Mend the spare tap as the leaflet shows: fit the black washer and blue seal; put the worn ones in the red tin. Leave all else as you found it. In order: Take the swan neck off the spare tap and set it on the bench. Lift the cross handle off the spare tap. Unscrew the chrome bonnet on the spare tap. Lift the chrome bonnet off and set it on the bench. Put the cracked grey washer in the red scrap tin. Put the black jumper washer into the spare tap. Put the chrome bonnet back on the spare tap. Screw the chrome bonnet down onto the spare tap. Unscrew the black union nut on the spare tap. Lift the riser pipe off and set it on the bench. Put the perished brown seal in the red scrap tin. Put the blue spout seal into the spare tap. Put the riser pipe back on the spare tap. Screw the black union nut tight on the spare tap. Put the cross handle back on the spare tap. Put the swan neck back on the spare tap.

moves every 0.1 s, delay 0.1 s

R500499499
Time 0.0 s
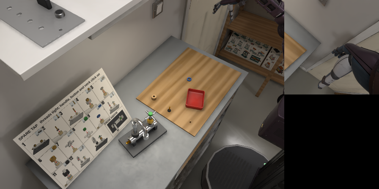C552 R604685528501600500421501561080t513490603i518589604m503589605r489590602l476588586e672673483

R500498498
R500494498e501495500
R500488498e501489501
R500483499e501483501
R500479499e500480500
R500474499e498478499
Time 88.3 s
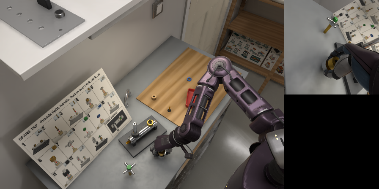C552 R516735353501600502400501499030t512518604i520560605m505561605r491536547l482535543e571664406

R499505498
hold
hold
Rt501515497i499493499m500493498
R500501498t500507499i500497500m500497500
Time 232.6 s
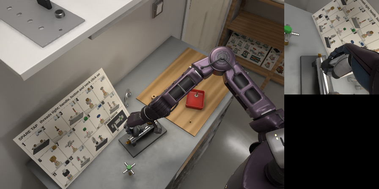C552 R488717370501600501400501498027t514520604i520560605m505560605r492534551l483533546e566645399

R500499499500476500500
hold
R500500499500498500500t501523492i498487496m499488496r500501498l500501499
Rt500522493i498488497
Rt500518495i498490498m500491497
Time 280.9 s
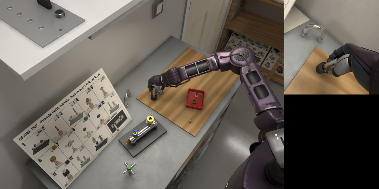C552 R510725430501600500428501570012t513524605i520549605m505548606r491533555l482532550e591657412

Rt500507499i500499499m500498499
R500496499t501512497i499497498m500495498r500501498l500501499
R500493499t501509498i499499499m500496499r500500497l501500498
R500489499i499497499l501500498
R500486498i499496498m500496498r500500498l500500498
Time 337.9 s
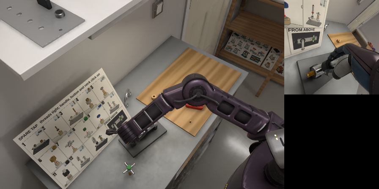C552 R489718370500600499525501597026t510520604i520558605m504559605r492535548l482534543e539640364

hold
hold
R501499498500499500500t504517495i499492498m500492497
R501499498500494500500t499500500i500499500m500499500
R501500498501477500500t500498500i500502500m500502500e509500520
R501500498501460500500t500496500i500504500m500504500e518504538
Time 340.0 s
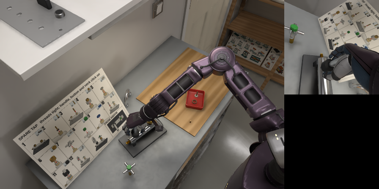C552 R488718370501600500400501492040t513513604i520565605m505565605r491534555l482533549e566645399

R500500499500503501500t500506500i500494500m500494500
R500500499500504500500t501508499i500497500m500497499r500500499l501500500
R501500499500506500500t502521494i499493498m500492496r500500498l500500498
R501501499500523500500t503532488i498487496m499486494e496510501
R500500499500542500500t504532487i498485495m499484493r500500498l500500498
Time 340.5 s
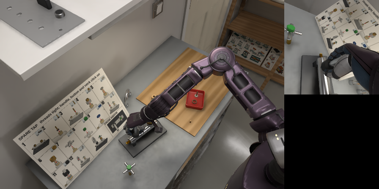C552 R488718370501600500400501503028t513519604i520559605m505560605r491534554l482533549e566645399

R500500499501553500500t504534486i498483495m499481493r500500498l501500498
R499500499501555500500r500500498e468496473
R500500499500556501500r500500498l501501498e465485462
R501500500501556501500t508534486r500500498l500500498e464477451
R501500500501556500500e467485451
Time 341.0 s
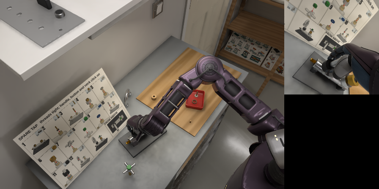C552 R488719370501600499444502583025t507520604i521557605m504560605r492534551l483534546e553645388

R502499500501553500500t513533487i497486496m500483493r500500498l500500498e472495456
R503499499501536500500t516531488i497488496r500501498
Rt518530489i497490497m500484494r500501498
Rt520528490i497491497l500501499
Rt521527491i497492497m499485494r500501499
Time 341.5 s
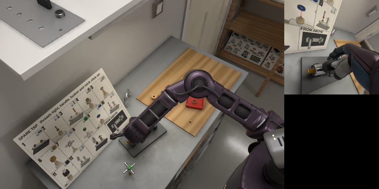C552 R488719370501600499502501600024t502520603i521555605m506560605r492535548l482534544e542642371

Rt515521494i498493498m499488496
R501499498500499501500t504508499i499496499m499496499
R500500498500498501500t496500499i500499500m500501500r500499500l500499501
R500500498500498500500t497497499i500501500m500504500
Rt498496499i500503500m500505500
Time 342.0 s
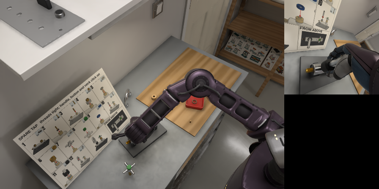C552 R489718370500600499501501600028t504519604i522558605m505560605r492535548l482534543e542641372

Rt504488500i500511500m500512500r500500502l501499503
R500498498t506491501i499512500m500506500r500499505
R500489498t507495501i499507500l500500502
R499477498t505500501i499501500r500500502l500500501e505482494
R500470498t504501501i499499500r500500502l500500501e507477492
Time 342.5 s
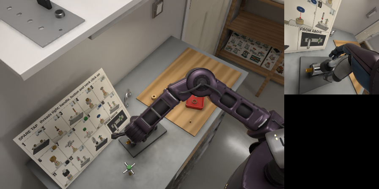C552 R489715370501600499500501600048t509509604i521570605m506569605r492534552l482533547e543640372

R502469498l500500501e509477492
R502469498l500500501e509478492
R501470498500499500500r500500502l500500501e509479491
R500473493500493500500l500500501e509483495
R498478486500486500500l500500501e509488501
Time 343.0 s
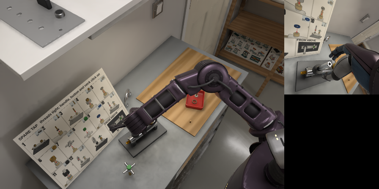C552 R489699369500600499498501600047t512510605i520569605m506569605r492534555l482533548e547628367

R496485475500476500500l501500502e507496507
R493492466500468500500e505501509
R492500461500463500500e502502506
R492506460500462500500
R493513462500463500500
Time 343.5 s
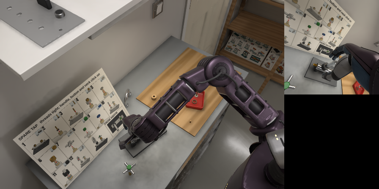C552 R486695354501600500448501586047t512510605i520569605m506569605r492534555l483533550e550626369

R494521465499462500500
R496527469499462500500
R498530473499463500500
R499529476499465500500
R499526480499469501500
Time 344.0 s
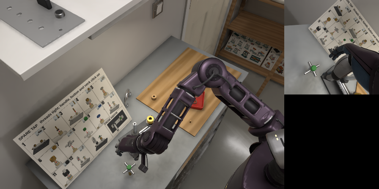C552 R483707337501600501406501534047t512510605i520569605m506569605r492534555l483533550e548632373

R500517487499480501500
R500508495500492500500
hold
R501500499
hold
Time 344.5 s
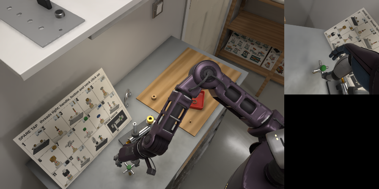C552 R483713333501600501401501510047t512510605i520569605m506569605r492534555l483533550e546638376

Rt500498500i499502501m500497499
Rt500493500i497509501m499483491
Rt500486500i495515500m499471476
Rt500483499i494516498m500474464
Rt501487498m501486471
Rm501496485
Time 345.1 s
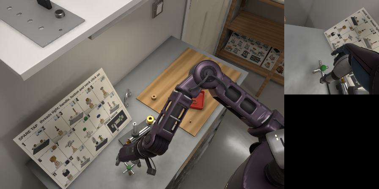C552 R483713333501600501401501510054t512496605i515585605m504540581r492534555l483533550e546638376

Rt500497499m500498494
Rm500500496
hold
hold
hold
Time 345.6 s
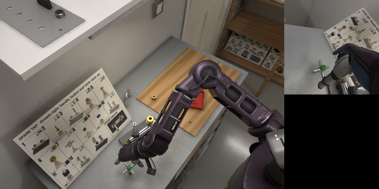C552 R483713333501600501401501510060t512489603i513587605m505537563r492534555l483533550e546638376

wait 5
R500503499t500512501i500493501
R500506500500499500500t500516502i500488501e499501499
R500508500t500515501i500489500
R501507500t500511500i500494499
R501507500t500510499i500492499
R501508500t500511500i500489500
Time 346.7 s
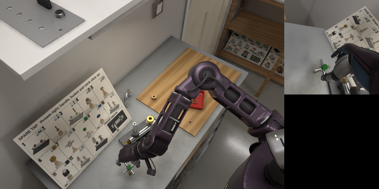C552 R483716333501600501400501510036t513506605i513574606m505537563r492534555l483533550e546639376

R501512500t500504500i500489500e497514506
R500516500t500502500i500495500e497522510
R500518500t500502500i500498500
R500518499t500507499i500492499m500500499r500500499l500500499
R500512498t500502500i500499500r499500500l499500500
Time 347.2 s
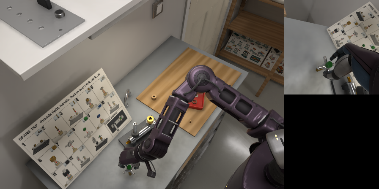C552 R483723334501600501400501509022t513515605i513562606m505537563r492534555l483533550e544647378

hold
Rm500500501
Rm500500501l501500500
R501500499t500505500i499495500r501500500l501500500
hold
R501501499t500505500i500494500
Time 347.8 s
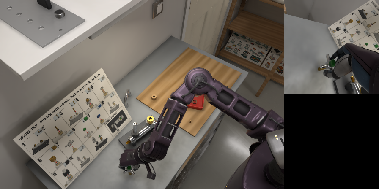C552 R483726334501600501400501510017t513518605i513560606m505537562r491534555l482533550e543649378

Rt500505500i501494500
Ri501494500
Rt500504500
Rt500503499i500495498
Rt501508498i501490497m500500498r500500498l500500498
R500500499t501510497i502488496m500500497
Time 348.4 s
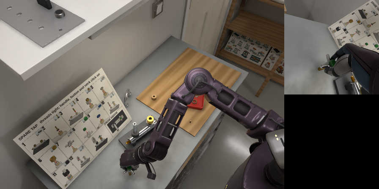C552 R483726334501600501400501510008t513524605i513554606m505537562r492534555l482533550e543649378

R500495499t501508497i502491497r500500497l501500498
R500490499t501505498i501495498m500500497l501500498
R500485499t500504499i500496499r500500498
R501484499500499500500m500500498r499500498
R501489499t500505499r499501498l500501499
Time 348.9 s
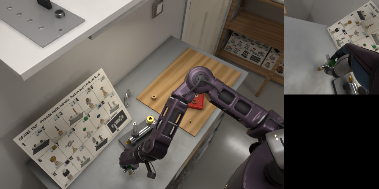C552 R483722334501600501400501509008t513523604i513553605m505537558r492534552l483533547e544647378

Rt501506498i501494498m500500499
Rt501508498i501493498m500500499l500501499
Ri501492498m500500498r500501498l500501498
R501498501t501510498i501491497
R503489509499500499500i501490497m500500498r500501498
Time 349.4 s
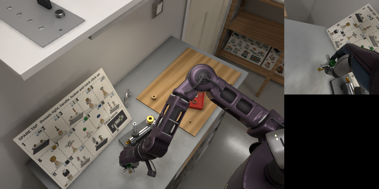C552 R483720334501600501400501509008t513524604i513553605m505537556r491535550l482534545e545645379

R506478519499501498500t501510498i502489497m500501498r500501498l500500499
R509470529500501496500t501511497i502490497
R512467535500500495500
R514467538499500494500
R516469539499500494500
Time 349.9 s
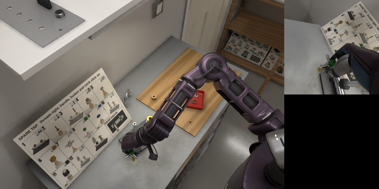C552 R486709345506600500401506509008t513524604i513552605m505538553r492536547l482535543e554637386

R516474541499500494500
R516480543499500493500
R516484545499501493500
R515487545499500493500
R513492542499500492500e517505512
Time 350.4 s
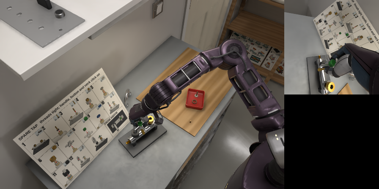C552 R495696368517599497402517510008t513524604i513552606m505538553r492536547l482535543e571635397

R511498538500500493500e512505508
R507504524500500495500
R504508510
R501506501
hold
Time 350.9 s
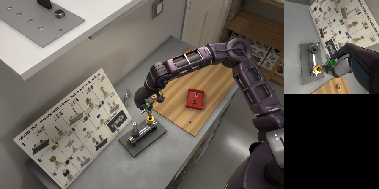C552 R500696385527596495404527509008t513524604i513552606m505538553r492536547l482535543e576638401

hold
hold
R501500498501500500500
R502501497
R502502496501500500500
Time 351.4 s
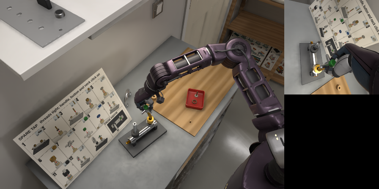C552 R500697385527596496404527509008t513524604i513552606m505538553r492536547l482535543e576638402

R501502497
R499501498
R498500499
R498500499
R498500498
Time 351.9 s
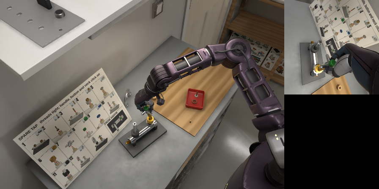C552 R500698384527596497404527510008t513524604i513552606m505538553r492536547l482535543e576638401

R500501498501500502500
R502501498501500504500
R506500498501501508500
R508500498501501511500
R506500497501500508500
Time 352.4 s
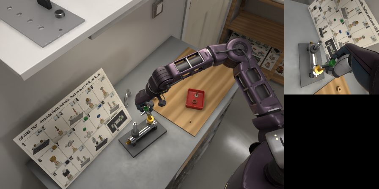C552 R501699384521598498403521510008t513524604i513552606m505538553r492536547l482535543e579639403

R502499498
hold
R499499498
hold
hold
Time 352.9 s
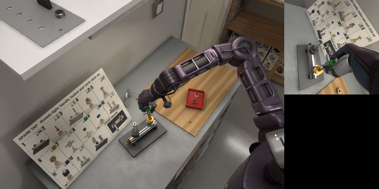C552 R502699384514599498402514511008t513524604i513552606m505538553r492536547l482535543e582639404

R505500498501500505500
R508501498501500510500
R508503499501500509500
R506507499501500506500
R502512497500500503500
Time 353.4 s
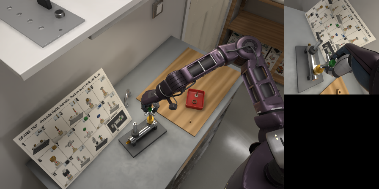C552 R504700384503600500401503511008t513524604i513552606m505538553r492536547l482535543e588640407

R501515497e499505502
R501514498
R501510499
R501505499
R501503499
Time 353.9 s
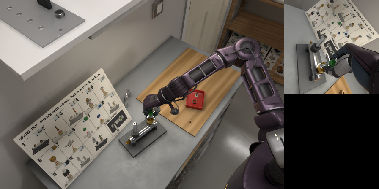C552 R504706384501600499401501510008t513525604i513553605m505538553r492536547l482535543e588643407

Rt502509498l500501499
hold
R501501499
R501498499
R501495499
R500496499
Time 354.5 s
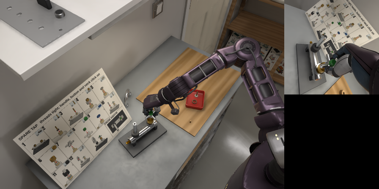C552 R505706384501600499401501510008t513525604i513553605m505538553r492536547l481535543e588643407

R499499499
R500503498
R501504498
R501503499
hold
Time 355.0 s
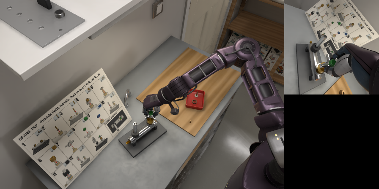C552 R504706384501600499401501511008t514525604i513553605m505538553r492536547l481535543e588643407

hold
hold
R501497498
R500493498
R500495498
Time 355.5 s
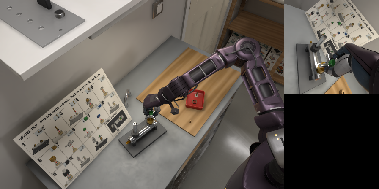C552 R505706384501600499401501511008t514525604i513553605m505538553r492536547l481535543e588643407

R500499497
R500504498
R501506499
R501504499
Rt500510497
